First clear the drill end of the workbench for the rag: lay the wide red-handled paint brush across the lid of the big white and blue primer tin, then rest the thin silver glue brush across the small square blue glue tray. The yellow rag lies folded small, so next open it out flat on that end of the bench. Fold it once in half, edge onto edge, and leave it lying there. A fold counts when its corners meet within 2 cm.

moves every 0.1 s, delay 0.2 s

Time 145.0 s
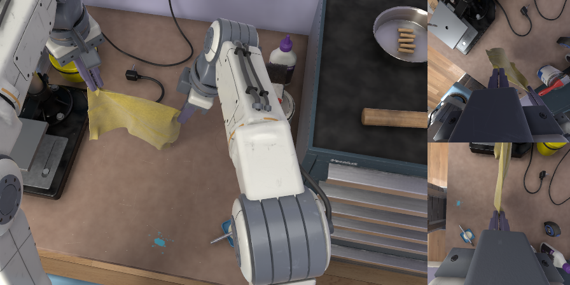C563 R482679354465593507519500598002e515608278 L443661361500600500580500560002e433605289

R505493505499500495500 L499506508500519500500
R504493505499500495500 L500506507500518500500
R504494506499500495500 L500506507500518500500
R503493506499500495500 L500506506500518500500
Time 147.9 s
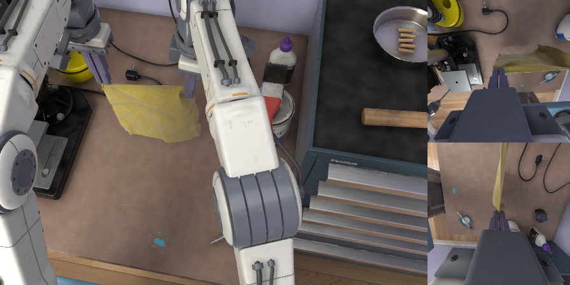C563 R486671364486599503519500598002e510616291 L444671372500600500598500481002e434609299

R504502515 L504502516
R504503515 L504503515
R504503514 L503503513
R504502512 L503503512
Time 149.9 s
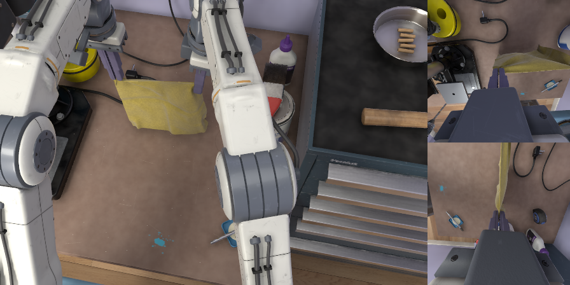C563 R489682370486599502519501598002e511620296 L447681378500600500598500481002e436613306

R496515479502500498500 L496516479
R496515480502500498500 L495516480
R496515481502500498500 L495516481
R497516482502500498500 L496516482
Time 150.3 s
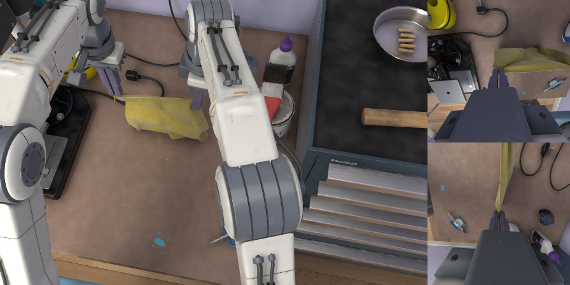C563 R488687363488599504519499598002e510615289 L446687371500600500598500481002e435610300

R497516482502500498500 L496516482
R498516482502500498500 L496517483
R498516482502500498500 L496517483
R498517482 L497518483
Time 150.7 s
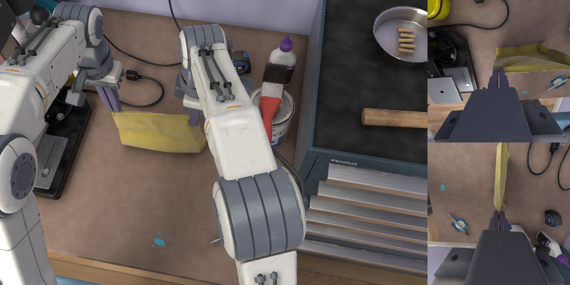C563 R487692357490599506519496598002e510611284 L444692365500600500598500481002e434608296

R497517482502500498500 L497518483
R497518483502500498500 L497518482
R497518483502500498500 L497518483
R497517483502500498500 L497517483
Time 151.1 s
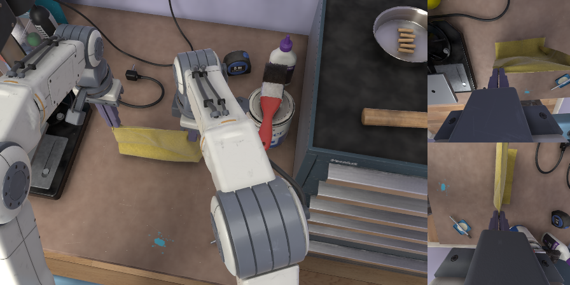C563 R486698351492599509519493598002e509609280 L443699359500600500598500481002e433606292

R497517483502500498500 L497517484
R497518483502500498500 L496517483
R496518483502500499500 L496517483
R497518484502500499500 L497517484
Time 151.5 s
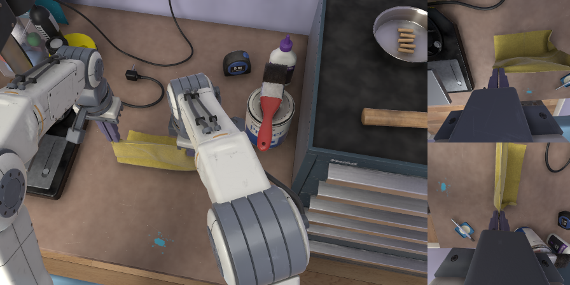C563 R485705346494599511519490598002e509608277 L442705354500600500598500481002e433605290

R497517484502500498500 L497517484
R497517485502500498500 L497517484
R497516485502500498500 L497516484
R498516485 L497516485
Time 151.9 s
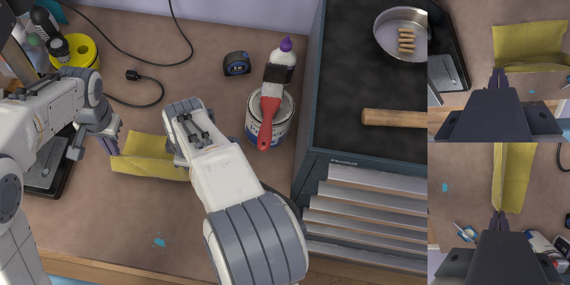C563 R484711340496599513519488597002e508607274 L441711348500600500598500481002e433605288

R497516485502501499500 L497515485
R497516485502501498500 L497515486
R497515484 L497515485
R498514484502500498500 L497515485
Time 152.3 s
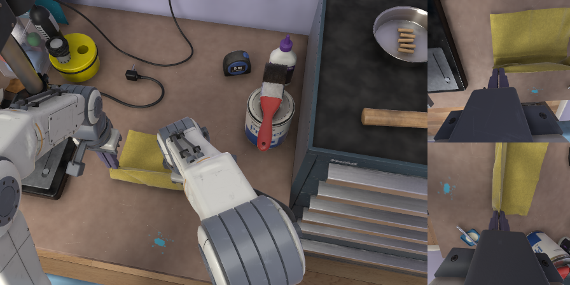C563 R483716335498599515519485597002e506607273 L440716343500600500598500481002e432605288

R498514485 L497514485
R497513486502500499500 L497513486
R497513486502500499500 L497512486
R496512486501500498500 L497512486
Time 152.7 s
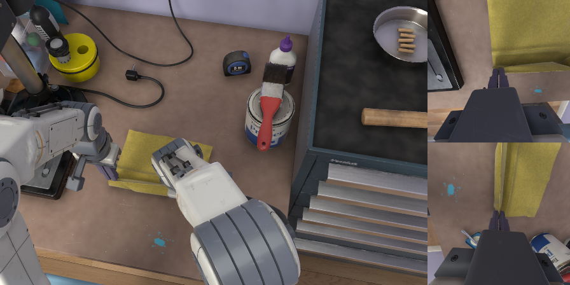C563 R482721330500598517519483597002e505607272 L439721338500600500598500481002e432605287

R497511486501500498500 L497511487
R497510487 L497511487
R498510486501500499500 L497510486
R497509487502500499500 L497510486
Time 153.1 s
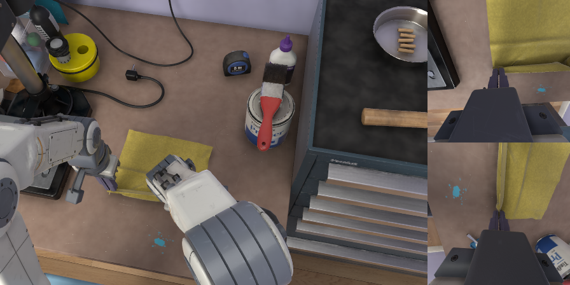C563 R481725325502598519519481596002e503607272 L438725333500600500598500481002e432604287

R498509487 L497509487
R498508488502500499500 L497508487
R498507487 L498507488
R498506488501500499500 L498507488
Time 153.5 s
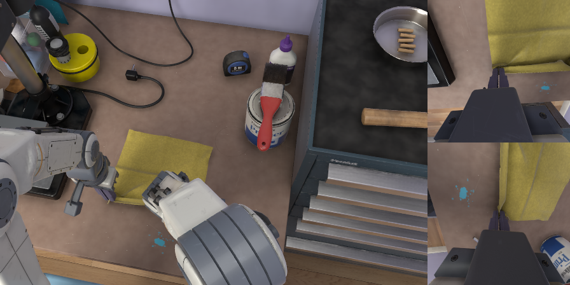C563 R480728321503598521519479596002e502607271 L437728329500600500598500481002e432604287

hold
R499502496 L499503496
hold
R500500499
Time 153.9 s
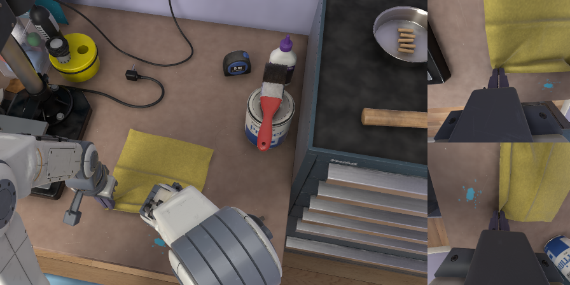C563 R479730318504598522518478596002e501607270 L437730326500600500598500481002e432604287

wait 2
R501500499 L500502500
R501500498 L500504500
R501501498 L500505500
R501501497500500500515 L500505500500500500514
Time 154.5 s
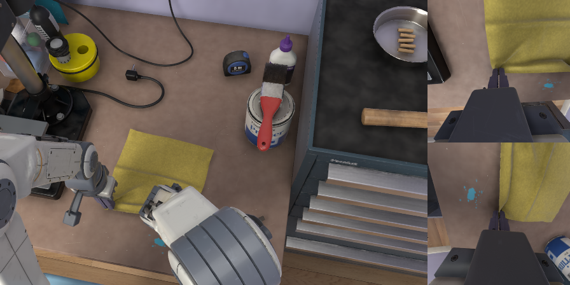C563 R479730318504598522518478596002e501607270 L437730326500600500598500481002e432604287

R501501497500500500508 L499503500500500500508
R500500496500500500504
R500500496 L498501500501500500504
R499500495500500500508 L498500500500500500512
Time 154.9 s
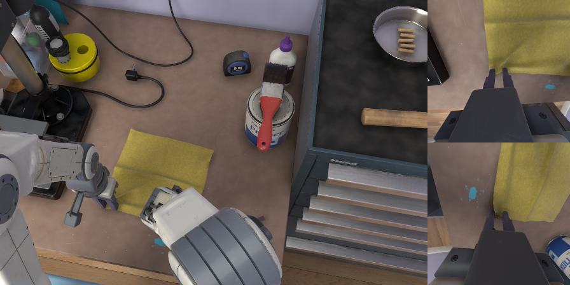C563 R480730317504598522519478596017e501607270 L437731326500600500598500481010e432605288

R500500495 L498500500
R500499495500500500513 L498500500500500500505
R500499495
R500499496
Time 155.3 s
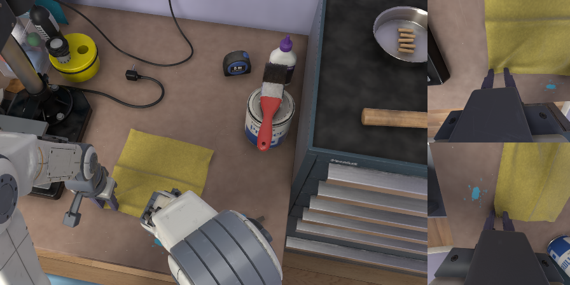C563 R480730315504598522519478596030e501607269 L436731326500600500598500481026e432605288

hold
hold
hold
R500498499 L499491500
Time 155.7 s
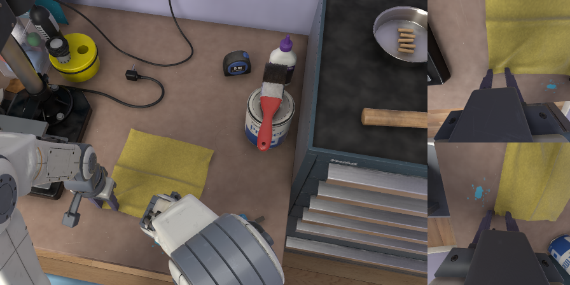C563 R480730314504598522519478596030e501606268 L436731326500600501598500481027e432605288

R499496499 L499482500500501500500
R500494499 L499479500500502500500
R500493499 L500482499500504500500
R500493499 L500486500500507500500
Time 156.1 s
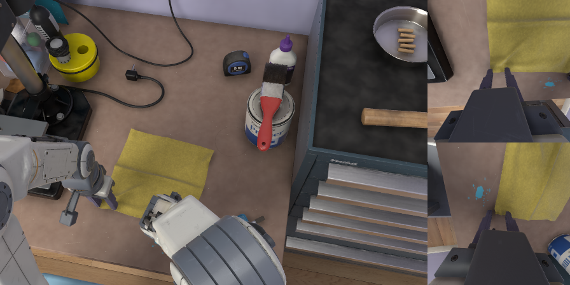C563 R480729314504598522519478596030e501606267 L436727326500600501598500480027e431603284

R500492500 L500488500500511500500
R500491500 L500490501500515500500
R500491500 L500491501500518500500
R500490500 L501492501500521500500
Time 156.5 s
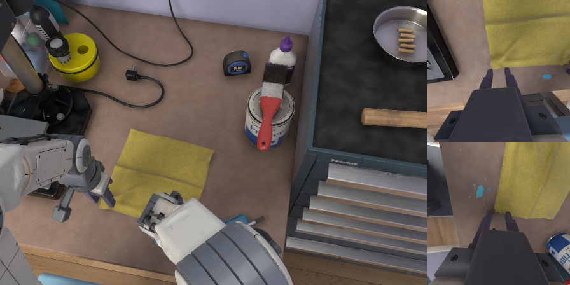C563 R480726313504598522518478596030e503605265 L435723326500600501595500469027e431602279

R500490500499500500500 L501493501500523500500
R500489500498500500500 L501493501500524500500
R500490501497500500500 L501494501500523500500
R500490501496500501500 L500494501500522500500
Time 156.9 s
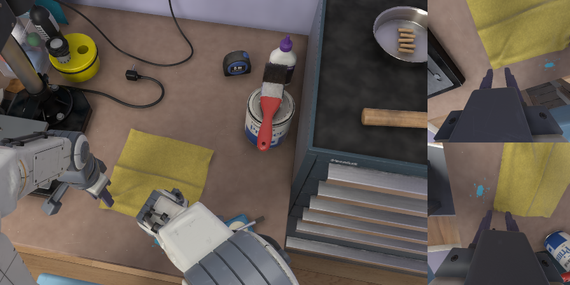C563 R480723314504598521519479596030e505604263 L436720326500600501584500446027e430602277

R500490501496500501500 L500494501500521500500
R501490501496501501500 L500494500500521500500
R500491501496500501500 L500494500500520500500
R500492501496500501500 L500494500500520500500
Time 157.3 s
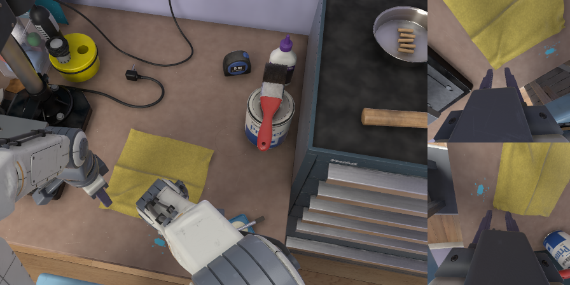C563 R480719314503599516519483597030e507603262 L436718326501600501567500426027e430601276

R500493501496500501500 L501494500500520500500
R500493501496500500500 L501494500500520500500
R500494501496500500503 L501495500500520500500
R500494501497500501500 L500495501500520500500
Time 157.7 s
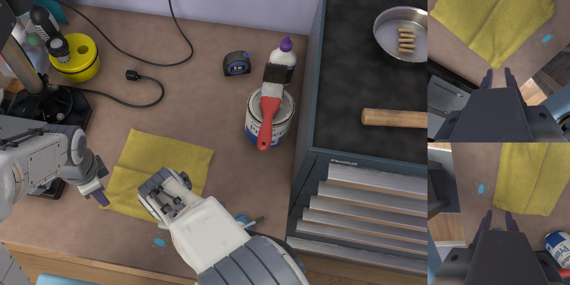C563 R480717314502599512519488597030e507603262 L436716326501600500548500412027e430601274

R501495501497500501496 L500496500500520500500
R502495501497500501500 L500496500500520500500
R501495501497500500500 L500497500500519500500
R501496501497500500500 L500497500500518500500
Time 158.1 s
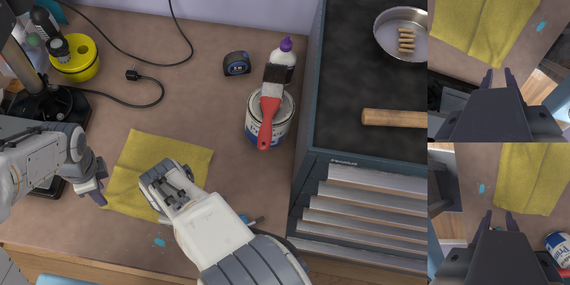C563 R480715315501600508519492598028e508603262 L436715327501600500526500403027e430601273

R501496501497500500500 L500497500500517500500
R501497501497500501500 L501497500500517500500
R501497501497500501500 L501498500500516500500
R501498501497500501503 L501498500500515500500
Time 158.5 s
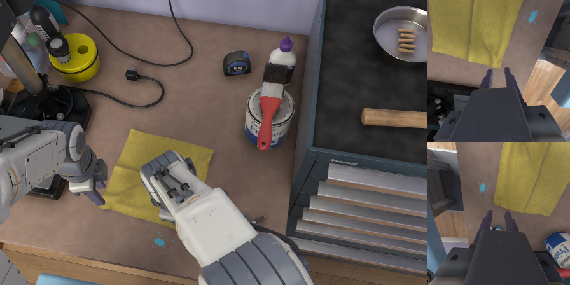C563 R480714315501600504519496598028e508603263 L436714327501600500505500400027e430601272

R501499501497500500500 L500499500500514500500
R501499501497500500496 L500499500500513500500
L500499500500512500500
hold
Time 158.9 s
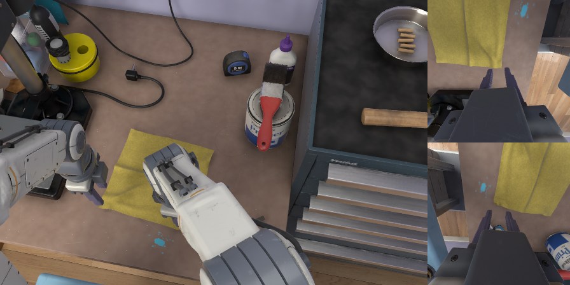C563 R481713315500600501519499598027e508604264 L436713327501600500488500401027e430601272

L500500500500504500500
hold
hold
hold
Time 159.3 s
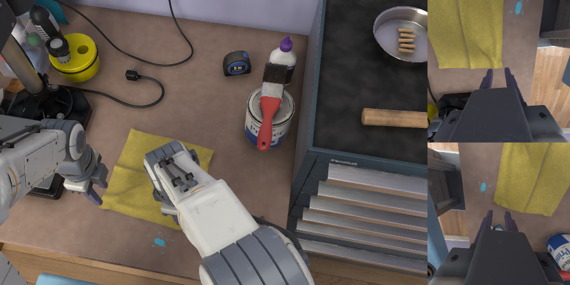C563 R481713315500600500519500598027e508604265 L436713327501600500481500402027e430601272

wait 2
R499503500499501500500 L500502500500501500500
R498506500499502500500 L499505501500502500500
R496509500500503500500 L497510501500503500500
R495512499500504500500 L496513502500504500500
R495515499500504500500 L496516502500504500500
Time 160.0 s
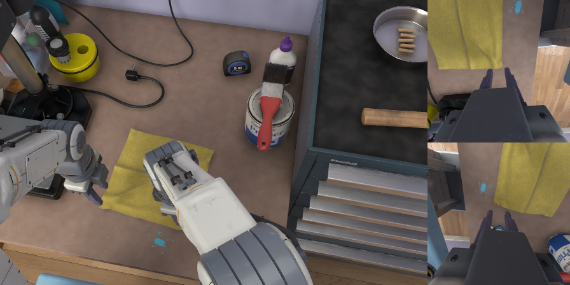C563 R480715315500600499521501598027e507604266 L436715327501600500479500402027e430601274

R495517500500504500500 L497517502500504500500
R495518500500504500500 L497518501500504500500
R495519499500503500500 L498519501
R496520499 L498520500500502500500
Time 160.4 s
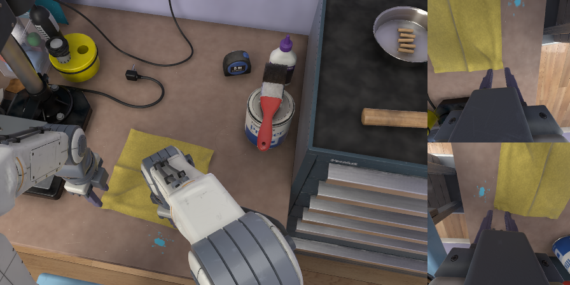C563 R478720315500600499526501597027e505606269 L435720328501600500474500403027e430602279

R498520500500501501500 L499519500
R499519500 L500518500
R500517500 L500515500
R500514499 L500513500
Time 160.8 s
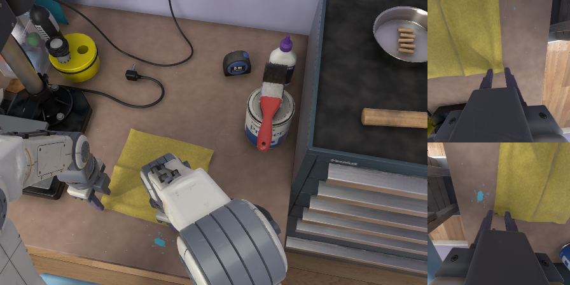C563 R477727315500600499527501596027e502608274 L434727328501600499473500404027e431604285

R500510499 L500510500
R500506500 L500507500
hold
hold
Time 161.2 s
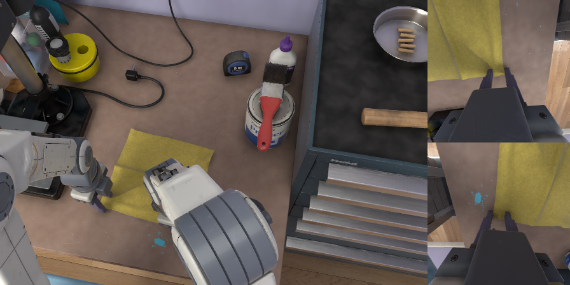C563 R477731315499600499528501596027e500609276 L434731328501600499473500404027e431605289

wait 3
R500500500
R500501500 L500501500
hold
R500502500 L500502500
R500502500
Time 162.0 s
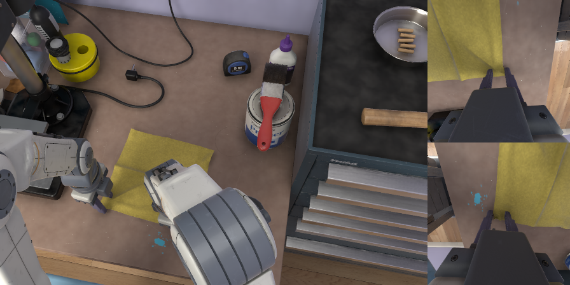C563 R477731315499600499527501596027e500610277 L434731328501600500473500404027e431605290

R500502500 L500502500
hold
R501502501500500500494 L501502501500500500494
R501502502 L501501502
R501501503500500500496 L501501503500501500495
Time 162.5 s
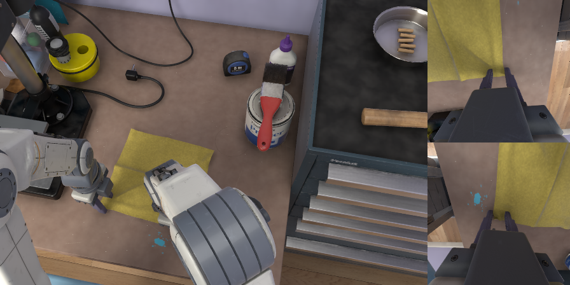C563 R477732315499600500527501596021e500610277 L434731328501600500473500404022e431605290

R501501503 L501501503
R501501503500500500496 L501501503500500500497
R501502503 L501501503
R501501503500500500496 L501501503500500500496
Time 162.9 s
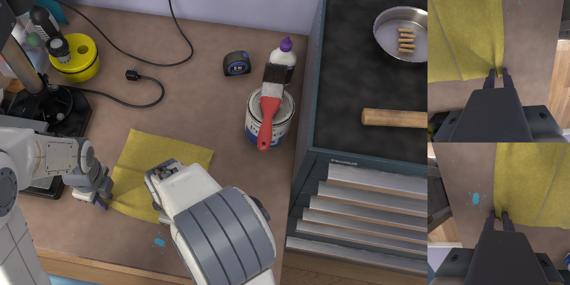C563 R478731316499600500527500596013e500610277 L435731329501600500472500404014e431605290

R501501503 L501501504
R501501503500500500497 L501501503500500500497
R501502503 L501501504
R501501503500500500497 L501501503500500500497
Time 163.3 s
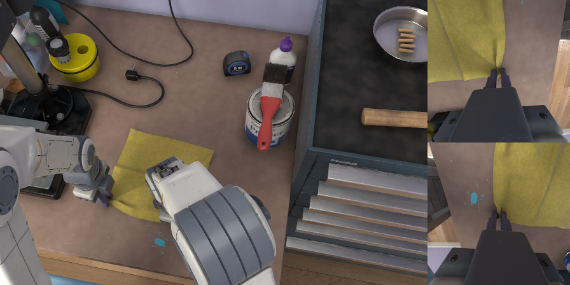C563 R478731317499600500527500596003e500610278 L435731330501600500472500404004e431606291

hold
hold
R500502500500501500504
hold
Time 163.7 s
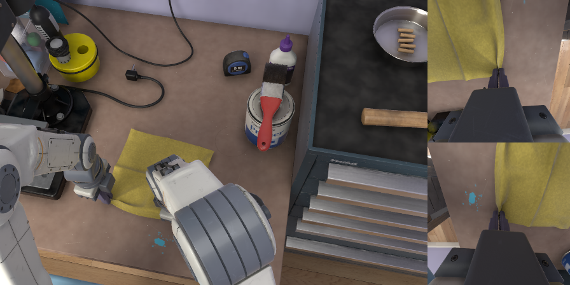C563 R478731318499600500527500596002e500610278 L435731330501600500472500404002e431606291

L501501501500500500504
hold
R500501500
hold
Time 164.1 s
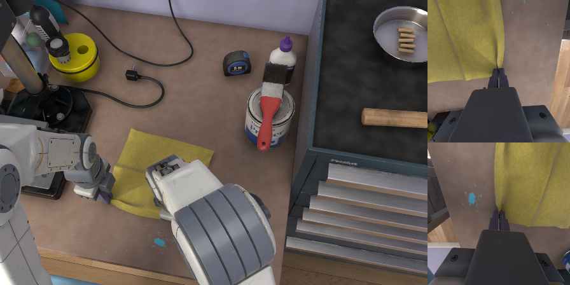C563 R478732318500600500528500596003e500610278 L435731330501600500472500404002e431606291

L500501500
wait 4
R501499501 L500499501
R501497502 L500497502
R501495502 L501494503
R501492502 L501491503
R501491503 L501490504
R501489504 L501490505
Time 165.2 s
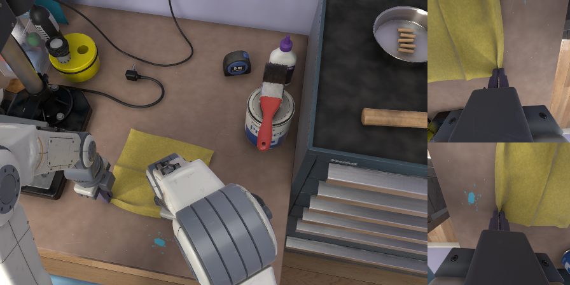C563 R478730318499600500528500596003e501610277 L435730331501600500472500404002e431606290

R501489505 L502490505
R502488505 L502490505
R502488506 L502489506
R502488508 L502488508
